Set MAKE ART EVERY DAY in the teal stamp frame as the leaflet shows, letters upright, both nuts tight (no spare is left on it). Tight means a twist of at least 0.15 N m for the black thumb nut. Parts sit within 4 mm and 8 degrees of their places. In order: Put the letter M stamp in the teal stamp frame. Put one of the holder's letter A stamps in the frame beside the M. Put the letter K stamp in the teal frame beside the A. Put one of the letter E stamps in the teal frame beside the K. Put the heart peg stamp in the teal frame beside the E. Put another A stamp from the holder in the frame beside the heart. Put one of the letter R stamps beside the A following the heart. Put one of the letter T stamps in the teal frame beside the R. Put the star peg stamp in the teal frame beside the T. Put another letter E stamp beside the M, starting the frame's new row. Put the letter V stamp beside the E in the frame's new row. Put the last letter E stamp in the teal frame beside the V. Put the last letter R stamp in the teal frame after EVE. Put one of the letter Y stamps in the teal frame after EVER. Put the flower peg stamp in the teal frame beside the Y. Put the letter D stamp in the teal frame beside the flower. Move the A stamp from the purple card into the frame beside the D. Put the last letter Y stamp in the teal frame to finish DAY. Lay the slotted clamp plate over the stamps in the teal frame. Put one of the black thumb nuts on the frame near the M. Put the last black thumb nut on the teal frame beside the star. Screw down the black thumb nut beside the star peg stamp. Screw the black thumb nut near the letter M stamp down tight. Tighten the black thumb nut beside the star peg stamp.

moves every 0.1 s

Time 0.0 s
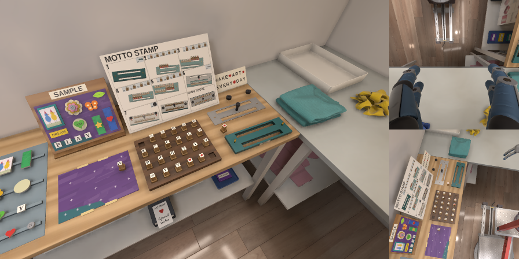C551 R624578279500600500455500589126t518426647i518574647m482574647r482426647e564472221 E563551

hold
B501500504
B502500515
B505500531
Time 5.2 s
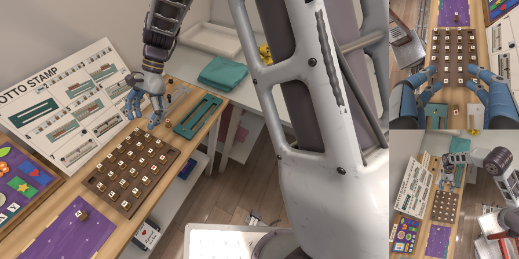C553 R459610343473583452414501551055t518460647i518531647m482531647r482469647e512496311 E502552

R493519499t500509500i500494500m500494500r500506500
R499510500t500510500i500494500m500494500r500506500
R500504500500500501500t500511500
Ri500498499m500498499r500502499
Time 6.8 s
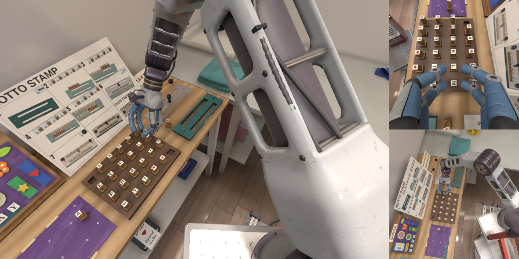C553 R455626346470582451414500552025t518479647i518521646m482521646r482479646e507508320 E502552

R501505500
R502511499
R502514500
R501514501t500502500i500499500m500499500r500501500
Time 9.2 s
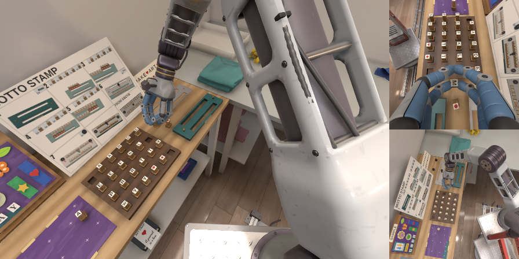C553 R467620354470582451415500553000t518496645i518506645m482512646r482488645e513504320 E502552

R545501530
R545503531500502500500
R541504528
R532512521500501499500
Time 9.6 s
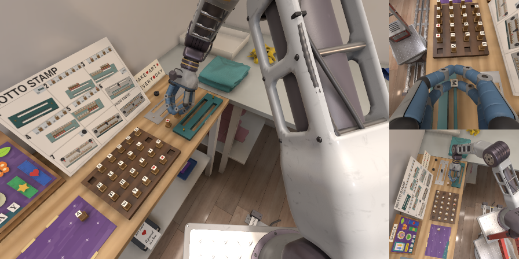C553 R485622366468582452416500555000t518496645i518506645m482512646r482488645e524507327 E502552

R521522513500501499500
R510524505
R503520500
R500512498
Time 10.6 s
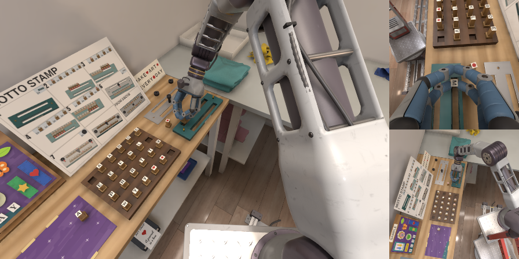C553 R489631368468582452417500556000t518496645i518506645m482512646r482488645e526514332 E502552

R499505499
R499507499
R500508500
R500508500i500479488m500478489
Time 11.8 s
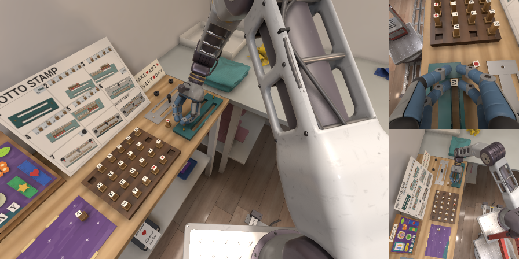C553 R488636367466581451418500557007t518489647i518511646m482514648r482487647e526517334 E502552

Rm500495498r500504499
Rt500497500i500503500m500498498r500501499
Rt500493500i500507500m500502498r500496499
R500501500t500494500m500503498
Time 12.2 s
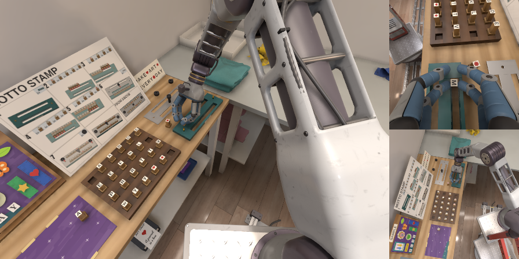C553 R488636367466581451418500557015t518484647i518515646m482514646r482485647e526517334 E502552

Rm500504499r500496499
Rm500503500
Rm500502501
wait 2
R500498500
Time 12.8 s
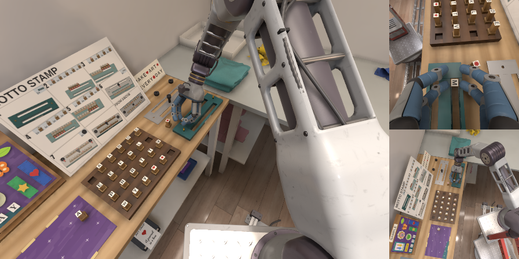C553 R488636367466581451418500557020t518482647i518518646m482518646r482482646e526517335 E502552

R499495500
R499488500t500497500i500503500m500503500r500497500
R499478499
R496472497
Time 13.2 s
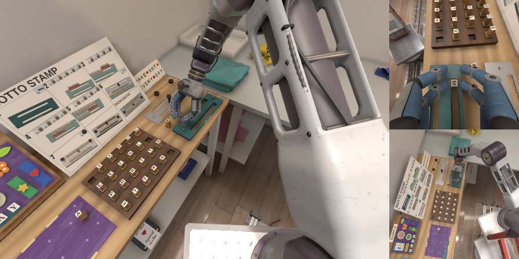C553 R488631367466581451418500557024t518480647i518520647m482520646r482480646e526514333 E502552

R489475492
R479484486500499500500
R468493479
R460500474500498500500
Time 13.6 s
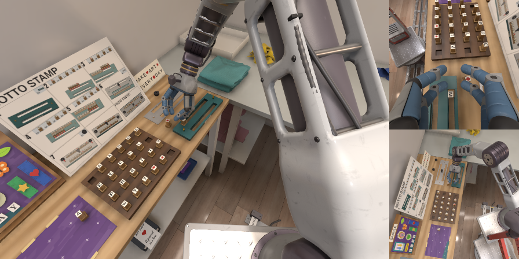C553 R480624361467581451417500556026t518479647i518521647m482521646r482479646e522508327 E502552

R456501471
R456502469500499499500
R457502468501499499500
R458503468501498500500
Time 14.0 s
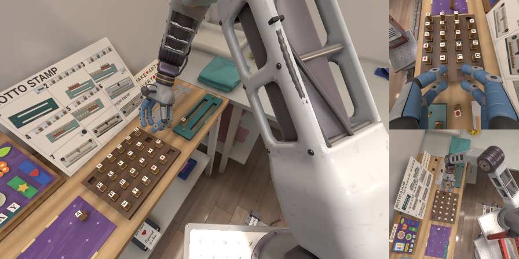C553 R462625349469582451416501554026t518479647i518521647m482521646r482479646e511506321 E502552

R458503469
R457504470500499500500
R455503471500499500500
R456502471500499500500
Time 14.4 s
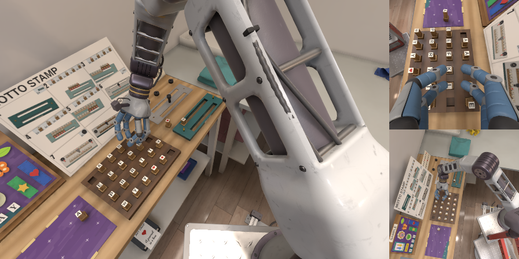C553 R444626336470582451415500553026t518479647i518521647m482521646r482479646e500506314 E502552

R460501472500499500500
R467500476
R475499483500499501500
R485499490
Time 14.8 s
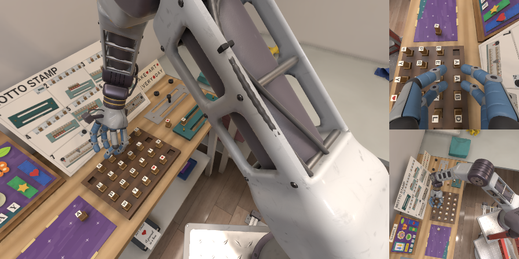C553 R429626326471582451414500551026t518479647i518521647m482521646r482479646e492507308 E502552

R494500496
hold
R500500500
hold
R499503500
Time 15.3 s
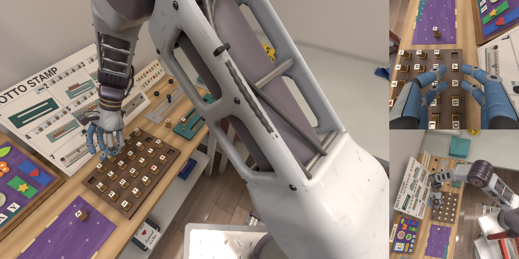C553 R428626325471582451414500551026t518479647i518521647m482521646r482479646e491507308 E502552

R498508500
R498513499
R499515499500501500500
R499515500t500503500i500497500m500497500r500502500
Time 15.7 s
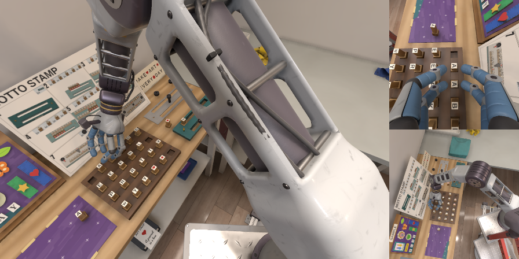C553 R427631324470582451414500552026t518479647i518521647m482521646r482479646e489509309 E502552

R500513501t500505500i500495500m500496500r500504500
R500509501t500505500m500496500
Rt500505500i500495500m500496500r500504500
Rt500505500i500495500m500496500r500504500
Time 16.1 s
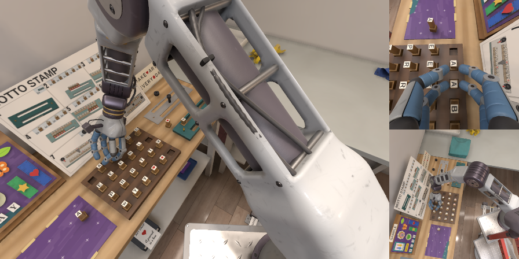C553 R427635325470582451414500552016t518485647i518516647m482517646r482483646e488512310 E502552

R500500500t500505500i500495500m500496500r500504500
Rt500505500i500495500m500496500r500504500
Rt500505500i500495500m500496500r500504500
Rt500505500i500495500m500500501r500499500
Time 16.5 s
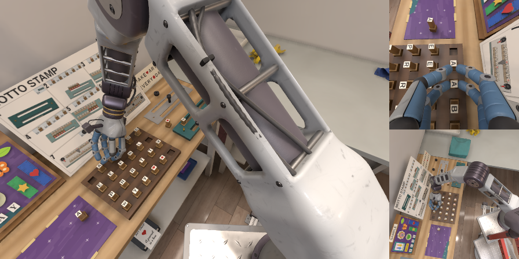C553 R427635325470582451414500552004t518491647i518511647m482514647r482486647e488512310 E502552

Rt500505500i500495500m500501500r500499500
Ri500495500
Rt500503498i500494497m500492497r500507498
Rt500510495i500485493m500482494r500517494
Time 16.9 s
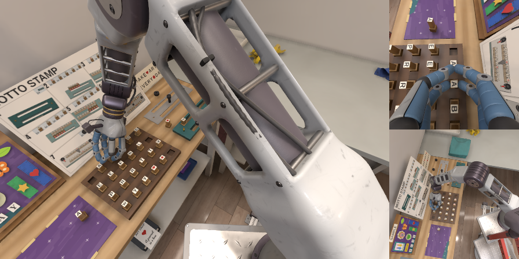C553 R427635325470582451414500552000t518494647i518507647m482514647r482485646e488512310 E502552

R500496500t500516491i500477487m500474488r500525489
R500486501t500517491i500476487m500474487r500526488
R502475502
R506467505i500477487
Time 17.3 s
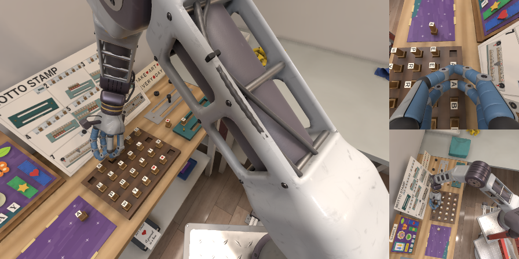C553 R427629325470582451415500552000t518496646i518506646m482511647r482487646e490509309 E502552

R515469511
R527481520
R538493528500501500500
R544499533
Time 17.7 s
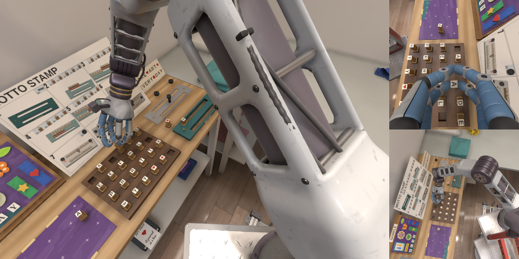C553 R437621333470582451415500553000t518496646i518506646m482511647r482487646e498503310 E502552

R546500535
R547502536500501499500
R547502535
R548500536500501500500
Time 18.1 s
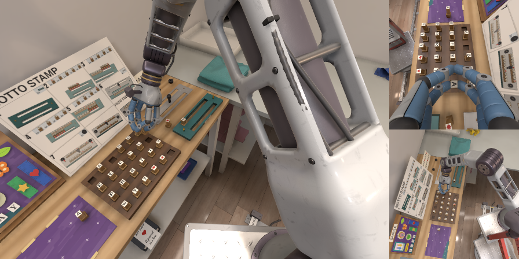C553 R457621348469582452416500554000t518496646i518506646m482511647r482487646e509504318 E502552

R547499537500501500500
R546499536
R543500534500501499500
R543500532
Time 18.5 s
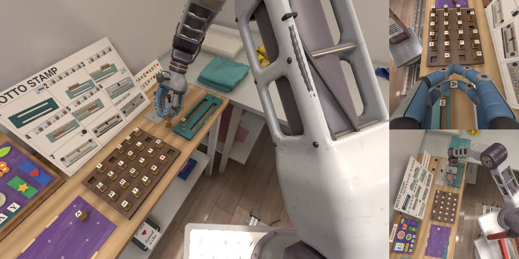C553 R476620363468582452416500555000t518496646i518506646m482511647r482487646e520507326 E502552

R540506528500501500500
R531515521
R520522512
R509522505
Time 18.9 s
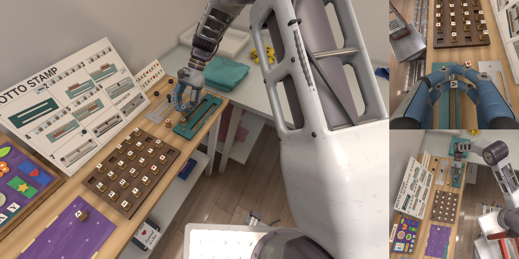C553 R489626372468582452417500556000t518496646i518506646m482511647r482487646e527513332 E502552

R503516501
R500508500
hold
hold
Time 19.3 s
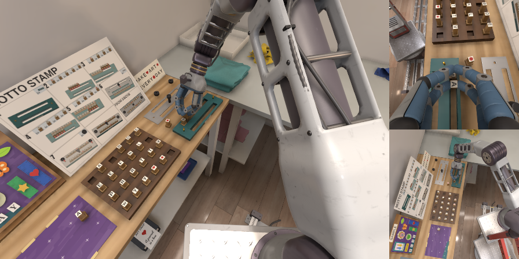C553 R490630372468582452417500556000t518496646i518506646m482511647r482487646e527516334 E502552

hold
R501503498
R502505496499501500500
R501507497
R500507499499500500500
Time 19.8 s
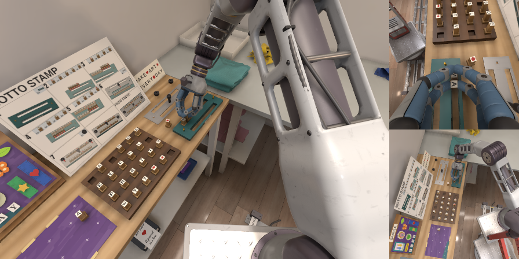C553 R491632371467581452417500556000t518496646i518506646m482511647r482487646e527516334 E502552

R499507500
R500507499
R500507498t500510494i500484491m500480491r500520491
R500506498t500501498i500496497m500491497r500509497
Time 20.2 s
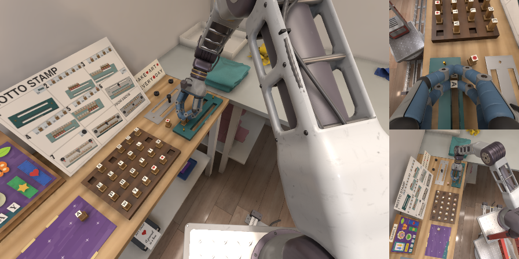C553 R491635371468581451417501556000t518495646i518506646m482512647r482488646e527518335 E502552

R500503498t500494500i500505500m500499500r500502500
Rt500494501i500506501m500499500r500501500
Ri500505501r500502500
Rm500497499
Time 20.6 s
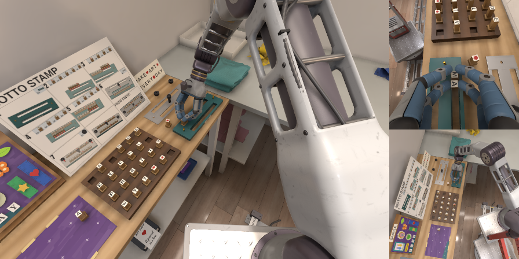C553 R491635370468581451417501556005t518489647i518510646m482514648r482487647e527518335 E502552

Rt500498500i500502500m500498498r500501499
R500501500t500495500i500505500m500502498r500498499
Rt500493500i500507500m500504498r500495499
R500501500m500504499r500495499
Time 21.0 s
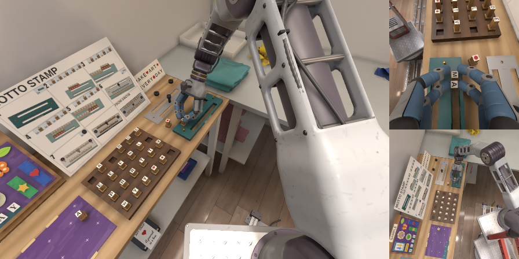C553 R491636370468581451417501556014t518485647i518515646m482515646r482485646e527518335 E502552

Ri500503500m500503500r500496500
R500496499m500501501r500499500
R500491499t500498500i500502500m500502501r500498501
R499482499t500497500i500503500m500503501r500497501
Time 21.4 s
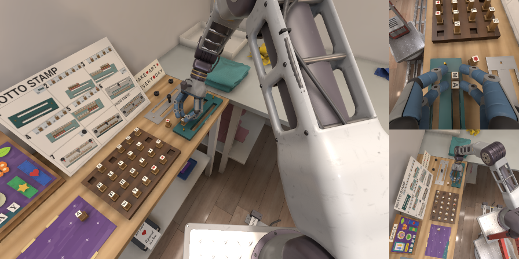C553 R491634370468581451417501556021t518481647i518518647m482518646r482482646e527517335 E502552

R496475498
R492475493r500498500
R486482487
R475490478500499500500
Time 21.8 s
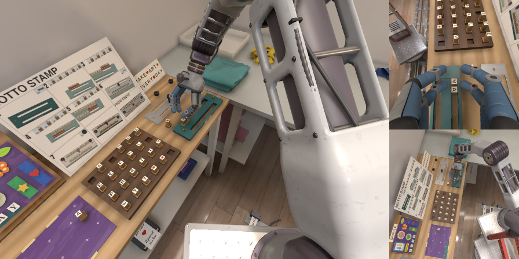C553 R487625367468581451417501556026t518479647i518521647m482521647r482479647e526510330 E502552

R466496471
R461500466500499500500
R461501464501499500500
R461502463
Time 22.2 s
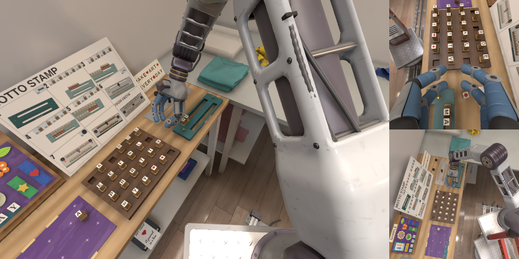C553 R472624354469582451416500555026t518479647i518521647m482521647r482479647e517505323 E502552

R463501464500498500500
R463501466
R462500467500499500500
R463501469
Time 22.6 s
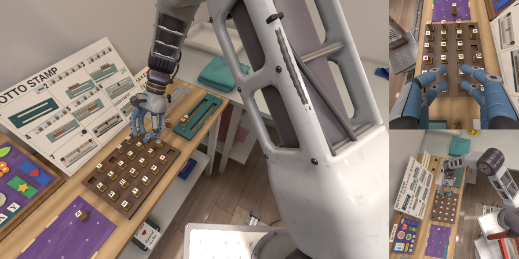C553 R456625339470582451415501553026t518479647i518521647m482521647r482479647e507503316 E502552

R465502472500499500500
R473503478
R483502484
R492501492500500501500
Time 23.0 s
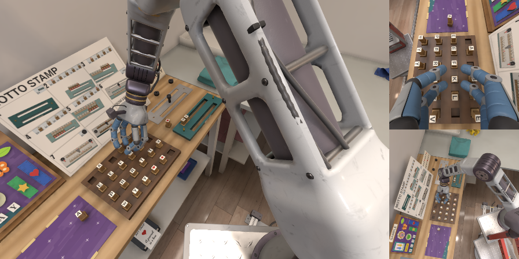C553 R445626329471582451415501552026t518479647i518521647m482521647r482479647e500502311 E502552

hold
hold
hold
R500506498
R500512496
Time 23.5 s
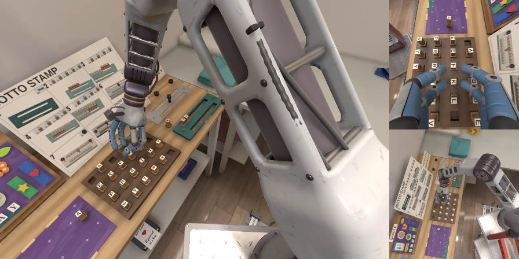C553 R444626328470582451415500552026t518479647i518521647m482521647r482479647e500503311 E502552

R500517496500499500500
R500516497t500502500i500498500m500498500r500502500
R499515498t500505500i500495500m500495500r500505500
R499512499t500505500m500494500r500505500
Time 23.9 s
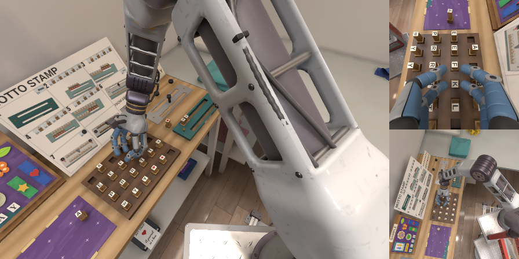C553 R444633327471582451414500551022t518481647i518519647m482519647r482480647e497506313 E502552

Rt500505500i500495500m500494500r500506500
R500503500t500505500i500495500m500494500r500506500
R500500500t500505500i500495500m500494500r500506500
Rt500505500i500495500m500494500r500506500
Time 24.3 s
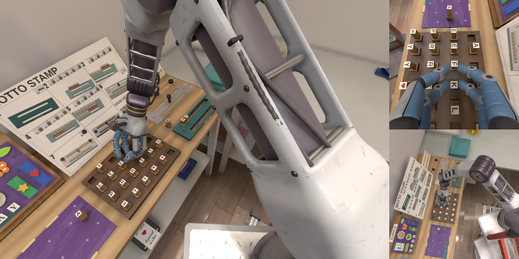C553 R444635327471582451414500551010t518487647i518513647m482514647r482486647e497508313 E502552

Rt500505500i500495500m500499499r500501499
Rt500505500i500495500r500500499
Rt500505500i500495500
Rt500502500i500497500m500497499r500502499
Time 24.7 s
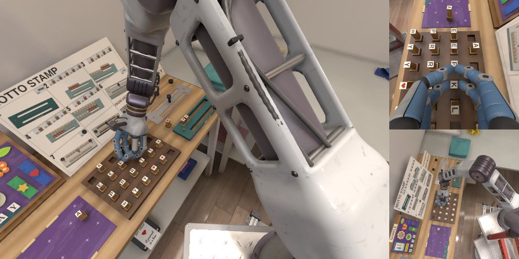C553 R444635327471582451414500551000t518493647i518508647m482514647r482485647e497507313 E502552

Rt500504498i500494497m500491497r500509497
Rt500509495i500486492m500483493r500518493
R500498500t500515491i500478487m500475488r500525488
R501490500t500515491i500478487m500475487r500526487
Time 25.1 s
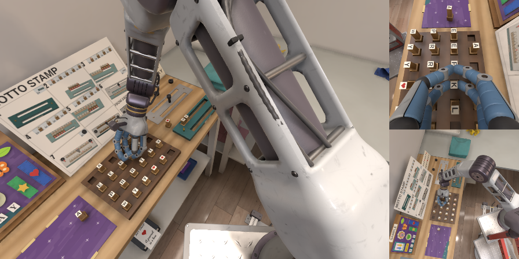C553 R444635327471582451414500551000t518495646i518506645m482512647r482487647e497507313 E502552

R502480500t500514492i500479488m500475487
R504472502
R507469506
R516475514500501500500
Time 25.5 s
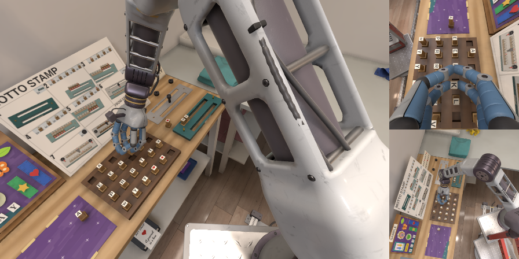C553 R446624328470582451414500551000t518495645i518506645m482512646r482487647e501501310 E502552

R525485523
R533494530
R537498534500501500500
R539500536
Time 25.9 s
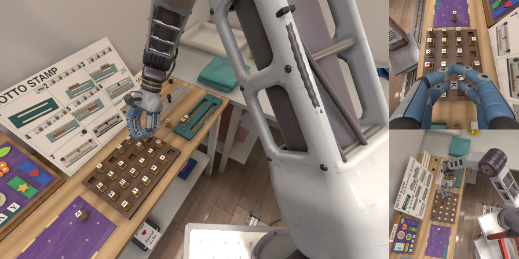C553 R458620339469582451415500553000t518495645i518506645m482512646r482488647e510500314 E502552

R538500537500501499500
R537501538500501499500
R537501539
R538502538500501500500
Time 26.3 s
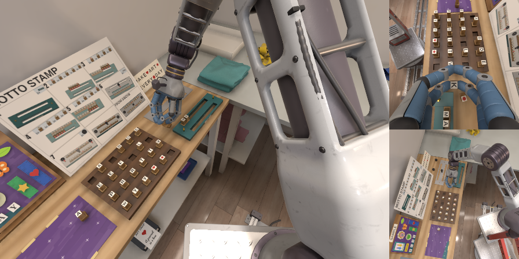C553 R474620355469582452416500554000t518495645i518506645m482512646r482488647e519504322 E502552

R538502536500501500500
R537503534500501500500
R534504532500501500500
R526512524
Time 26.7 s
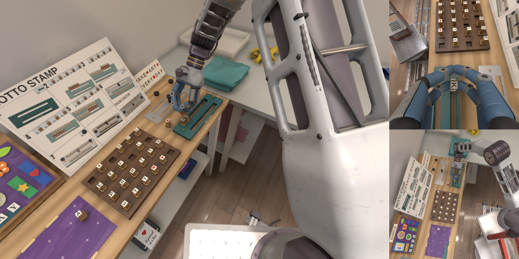C553 R489621370468582452417500555000t518495645i518506645m482512646r482488647e527510330 E502552

R516520516
R507522508500501499500
R502518503
R499511500
